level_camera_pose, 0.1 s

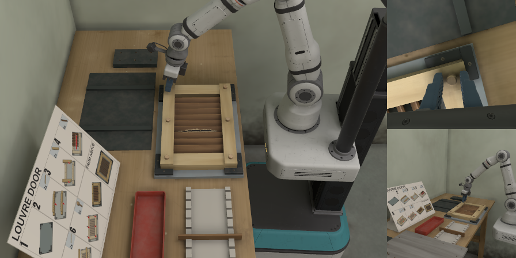R -89 1127 1186, -20 98 4, 18 0 98, 24. Base. Camera 1175, 0 75 66, 100 0 0
R478782547480598504518500598024 B500500500

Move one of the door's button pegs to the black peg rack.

R477782547486599502512500599024
